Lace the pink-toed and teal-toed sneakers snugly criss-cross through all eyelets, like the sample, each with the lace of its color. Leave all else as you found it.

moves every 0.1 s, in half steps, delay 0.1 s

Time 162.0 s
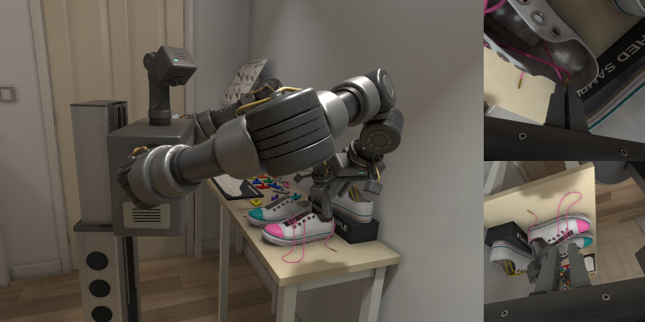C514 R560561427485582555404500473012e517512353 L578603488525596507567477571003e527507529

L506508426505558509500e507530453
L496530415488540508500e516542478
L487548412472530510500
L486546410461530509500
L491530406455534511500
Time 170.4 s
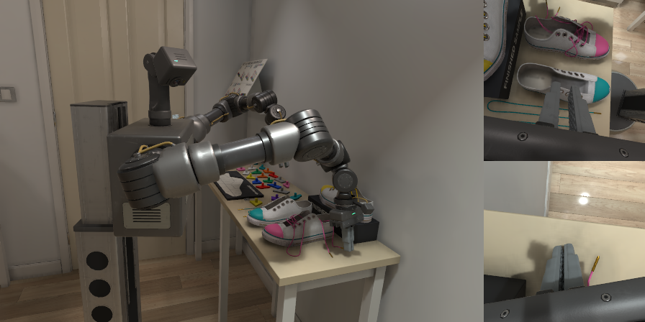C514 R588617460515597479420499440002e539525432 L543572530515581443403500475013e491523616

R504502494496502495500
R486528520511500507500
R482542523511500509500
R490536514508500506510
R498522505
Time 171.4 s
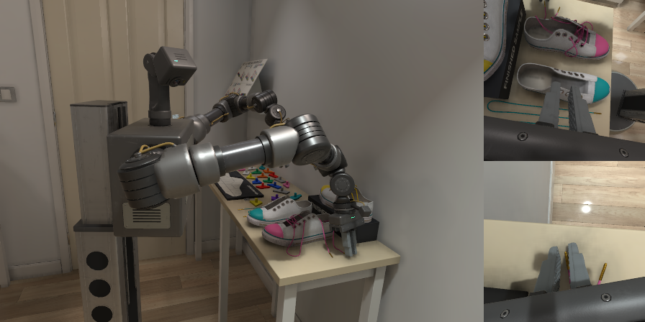C514 R588621460517596476418500442012e540529434 L543572530515581443403500475013e491523616

R479466526522500514500
R468466543533500523500
R470474542534500524500
R477486533526500521500
R487496519
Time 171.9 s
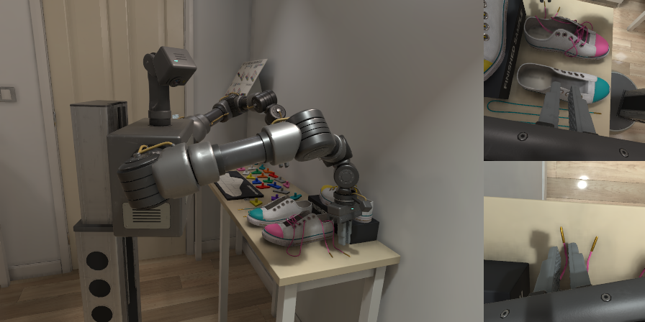C514 R584614466505600493418500442012e540525427 L543572530515581443403500475013e491523616

R494498508506500504500
hold
hold
hold
hold
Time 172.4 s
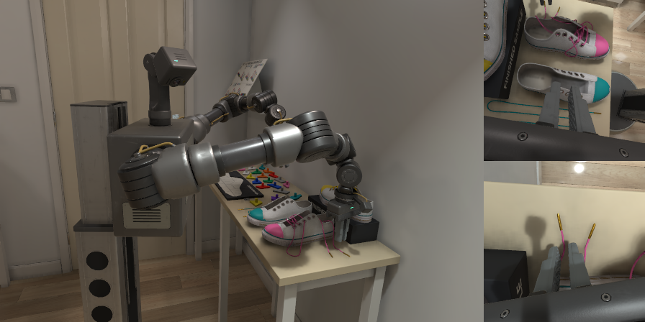C514 R582614469500600500418500442012e541526425 L543572530515581443403500475013e491523616

R506524492500504500500e503510497
R512546485500508500500
R512554485
R508540491502504499500
R503522497
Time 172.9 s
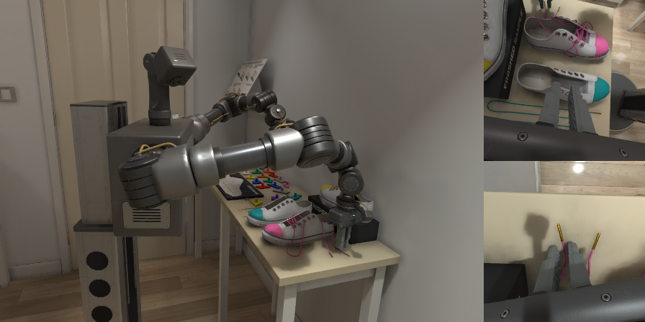C514 R584620467500600500416500445012e542530425 L543572530515581443403500475013e491523616

R500510500
R498504501
hold
R500504500500500500488
hold
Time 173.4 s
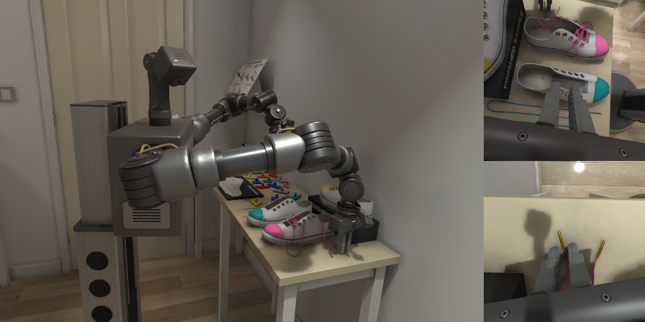C514 R584623466500600500416501446012e543532424 L543572530515581443403500475013e491523616

hold
hold
R501502502
R501496502
R500488500
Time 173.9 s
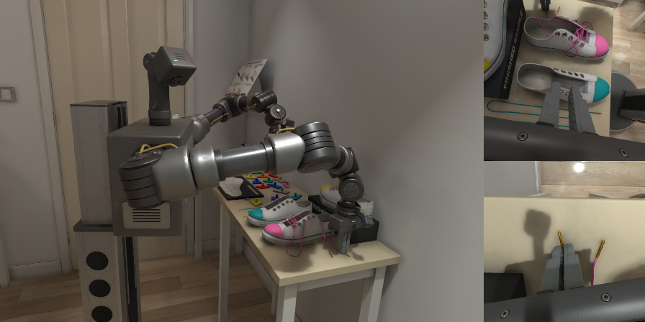C514 R584623466500600500416500446002e543532424 L543572530515581443403500475013e491523616

R500478500
R499472498
R500480500
R500490500
hold
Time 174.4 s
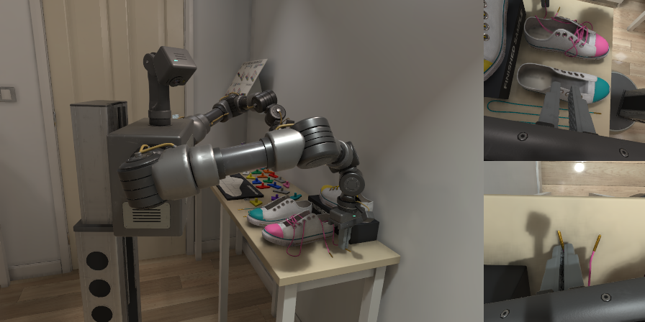C514 R584619466500600500416501446002e542529424 L543572530515581443403500475013e491523616

hold
R500484500 L498498501
R499466503500498500500 L497498499500498500500
R496430514501488496500
R491404524503474490500 L498498501
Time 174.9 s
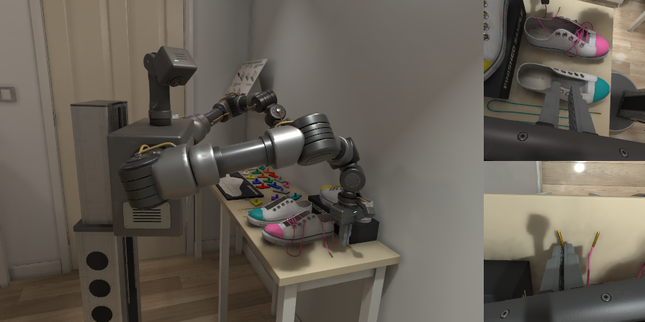C514 R584615467501600500417501445002e542527424 L543572530515581443403500474013e491523616

R486378532505456484500
R479374530507442483500e463400479
R467388515511430488500
R458410493516420497500 L499500498
R449426475522412501500
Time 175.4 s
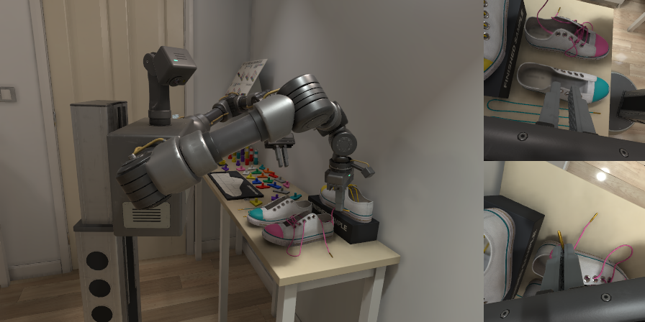C514 R579587473510599509449513415002e535507419 L543572530515581443403500474013e491523617

R444432466526408502500
R442434465529406499500
R440434466532408495500
R442434467535410490500e463482392
R445434464537412485500
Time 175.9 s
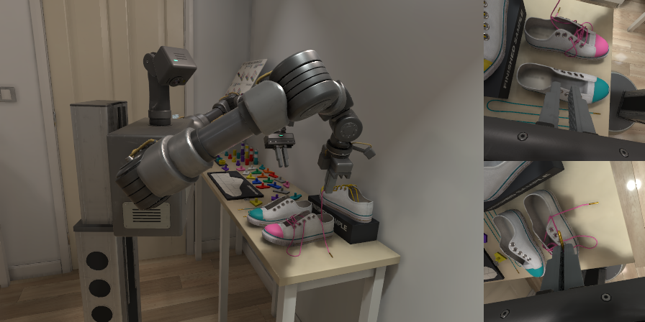C514 R565571465496594533521533408002e528497394 L543572530515581443403500474013e491523617

R457426455539414478500
R469414447541416471500
R488400434545418464500
R502388425547420457500
R511384420547424452500
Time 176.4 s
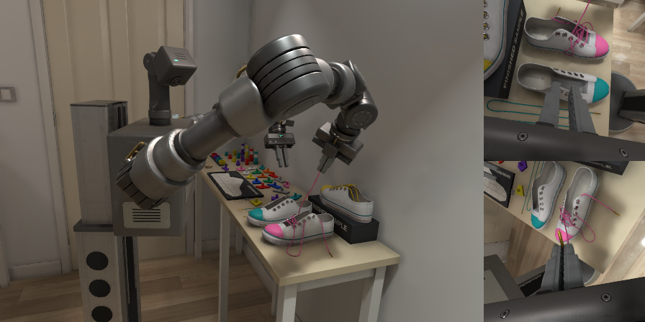C514 R558550453485581556581543460002e517495370 L543572530515581443403500474013e491523617

R512384422546428448500
R511390427544436449500
R510396431542444450500
R510414442534460463500
R507436458525478479500
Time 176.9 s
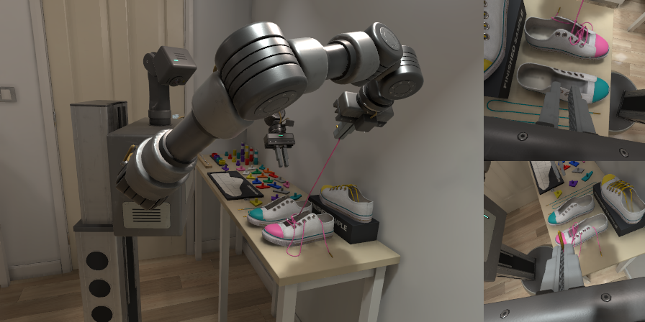C514 R560523435480564574598507521002e506493357 L543572530515581443403500474013e491523617

R504462475513490494500
R504478486506498500500
R502490495
R499496498
hold
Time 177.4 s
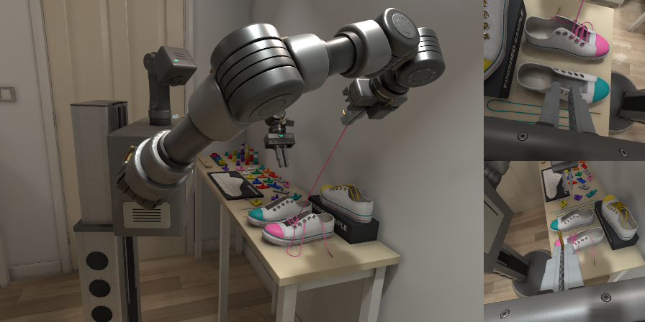C514 R561516430478559578596500527002e505494355 L543572530515581443403500474013e491523617

hold
hold
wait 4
R492510513497500499500
R481526530490500497500
R463548559484502495500
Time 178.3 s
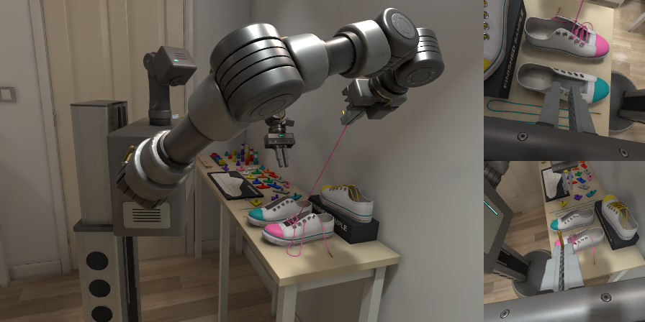C514 R561517430478559578596500527002e505494355 L543572530515581443403500474013e491523617

R449568581477502493500
R440582597472502493500e498472530
R440588597470504491500e505466545
R447598581465504491500
R459610560463502489500
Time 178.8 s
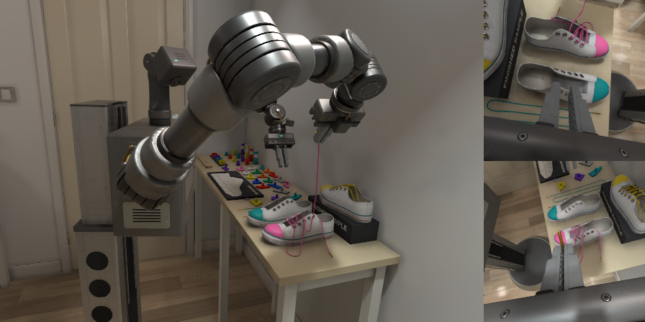C514 R549533449483574565597500525002e504489360 L543572530515581443403500474013e491523617

R473628532458502489500
R486640513456502488500
R495644504452500489500e535480604
R499644504449500488500e552498622
R513630514447498486500e557508648
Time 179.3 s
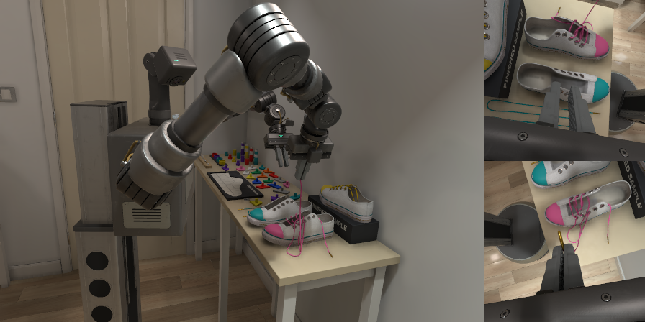C514 R543564457491593536597500524002e511483379 L543572530515581443403500474013e491523617

R529610524446498485500
R547590533446496485500
R556576540448496484500e532546688
R564556546453498486500e530566669
R565540548463500489500e522576647
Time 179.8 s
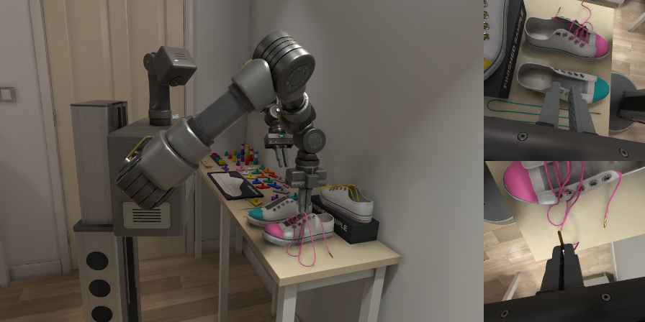C514 R551590463502600492596500526002e522488419 L543572530515581443403500474013e491523617

R553530543471500491500e512570616
R535526535480500492500e508562586
R517518524488500496500e507544551
R506512513e506528525
R501508504498500501500e503514509
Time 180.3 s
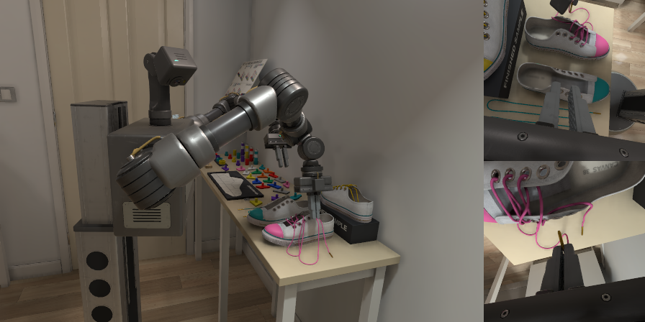C514 R562598472509595469596500527002e525504445 L543572530515581443403500474013e491523617

Re501506504
hold
hold
hold
hold
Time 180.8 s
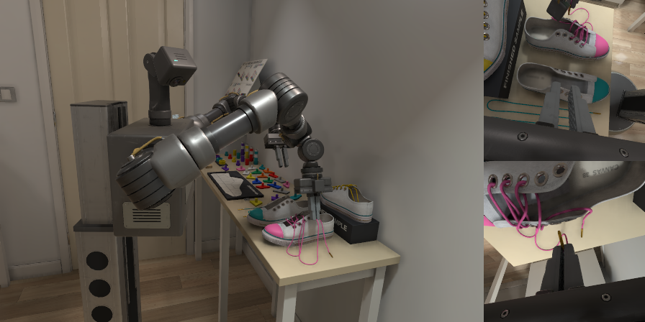C514 R562599473509594468596500527002e526505447 L543572530515581443403500474013e491523617

hold
hold
hold
hold
hold
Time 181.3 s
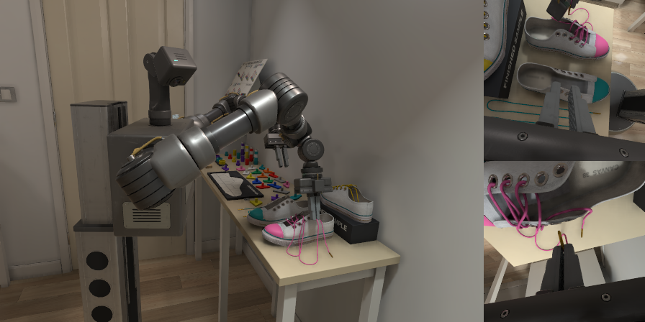C514 R562599473509595468596500527002e526505447 L543572530515581443403500474013e491523617

R499502504499502498509
R496504508
R496504512500502500500
R496504512
R496504512
R496506512
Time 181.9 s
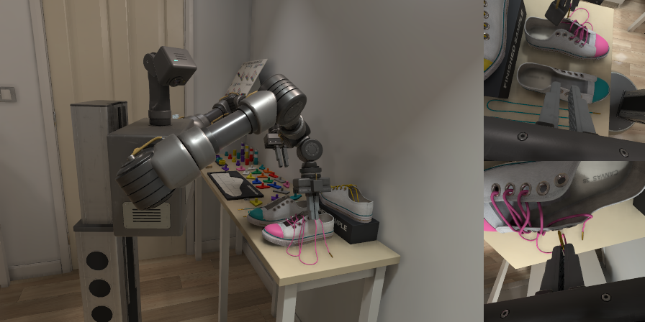C514 R561600475509594468597500525003e525506448 L543572530515581443403500474013e491523617

R498504511
R497506510502500499500
R498506507515500501500
R499506504529500505500
R501506502541500507500
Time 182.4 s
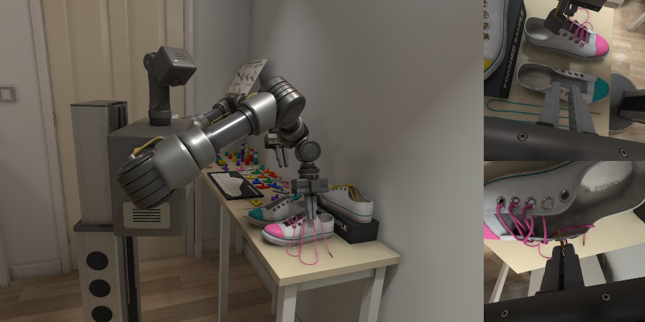C514 R560601478508595471597499525003e526507448 L543572530515581443403500474013e491523617

R500506500543500509500 L501500496
R499506503542500507500 L502504489503500501500
R497504503542498507500 L507512478504500501500
R499502503542498507500 L516524454508500499500
R500502500542498507500 L525536430513500500500e569480441
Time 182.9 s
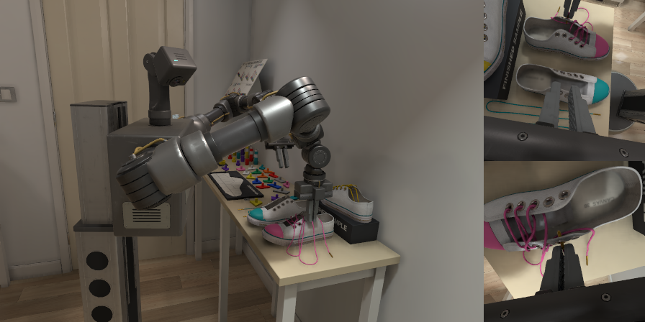C514 R560602478503600504597496525003e535508422 L544573528515582444403500474013e493522615

R501502502543498509509 L529544412515500501500e584474418
R499502503541498509500 L530548407517500501500
R499502503541498509500 L529548406516500499500
R497502503539498510500 L530548407515500499500
R499502503541496509500 L529546412515500499500
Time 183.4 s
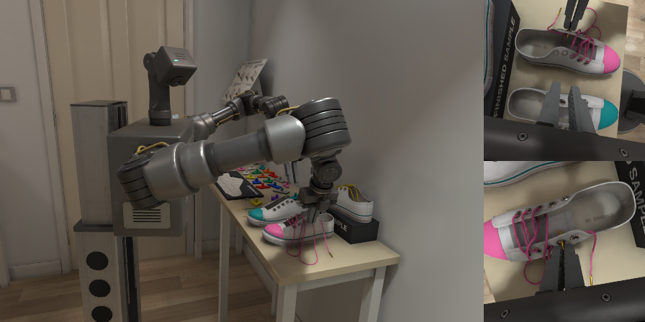C514 R560603479496592538597494525003e539518397 L550583508515588454403503474013e512518596

R499502503537496511500 L527542417515500499500
R498500501525498506500 L519530437510500499500
R500500500 L512518460506500500500
L504508486
hold
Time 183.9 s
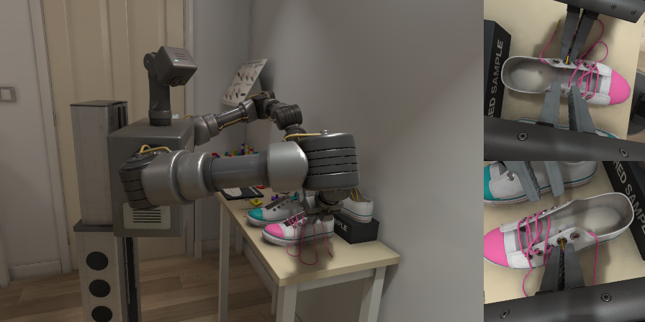C514 R560603479490580560597494525003e539529383 L556592491514592463403505475013e525518574

hold
hold
L499500498
L500500500
L502504499
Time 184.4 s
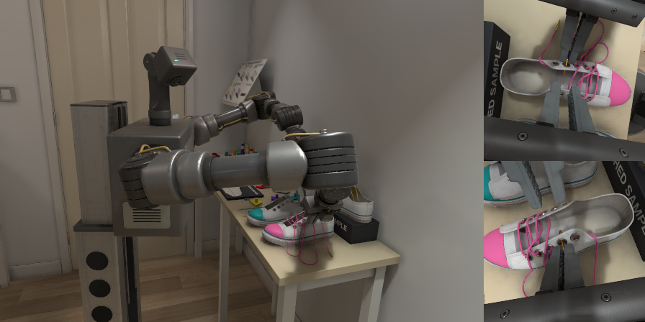C514 R560603479490580559597493525003e539529383 L556592490514592464403505475013e526518573

L506520492499498498500e507506489
L509538484
L510548480
L509546482
L506534487
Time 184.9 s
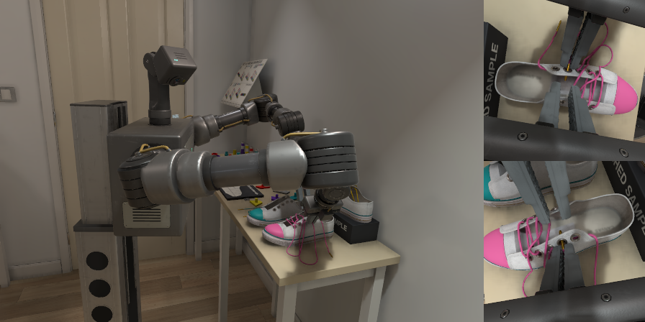C514 R560603479490580559597493525003e540529383 L558598488515592464404506474013e528522571

L503522490
L501510496
L499504498
L500502500
hold
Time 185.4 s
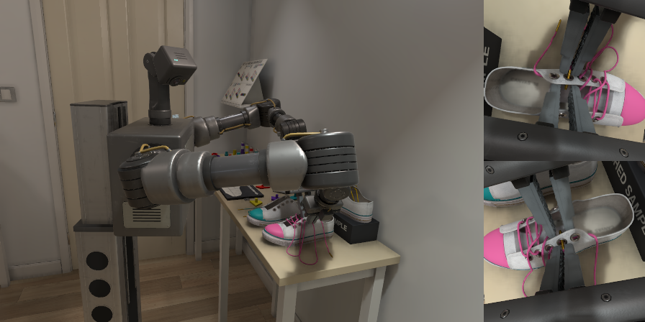C514 R560603479490580559597493525003e540529383 L559604486515592464404506474013e530525569

L500500500500500500488
hold
hold
hold
hold
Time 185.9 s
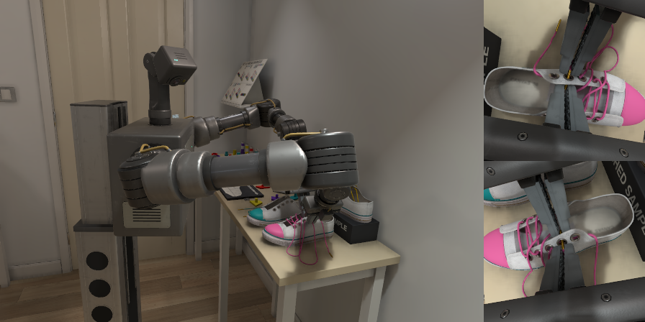C514 R560603479490580559597493525003e540529383 L558604486515592464404506474003e530525568

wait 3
R498500501500500500510 L500500500500500500509
R498500501500500500509
hold
hold
R501496497
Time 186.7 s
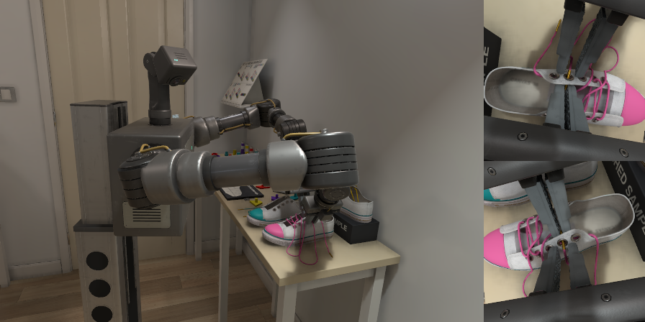C514 R560603479490580559597493525012e540529383 L559604486515592464404506474003e530525568

R502488493
R507474483 L499502503505498502500
R516456471 L498508505515492506500
R531438460 L494514508525488512509
R545426453 L494518506537486517500
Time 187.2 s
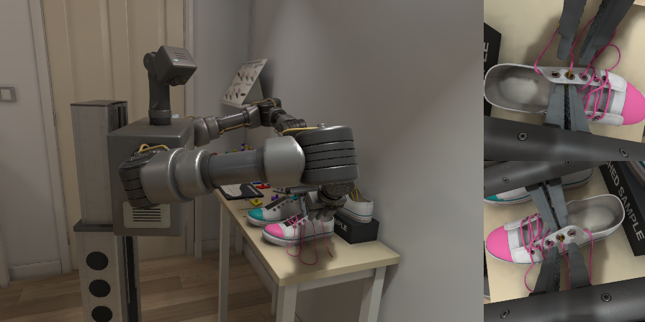C514 R562597476490580559597493525012e538527381 L558605487514594469404505472004e530525566

R547430457501500502500 L496518508543486521500
R538448468 L499518509543488521500
R523470482 L499514509531490517500
R513488494
L499502503505498502500
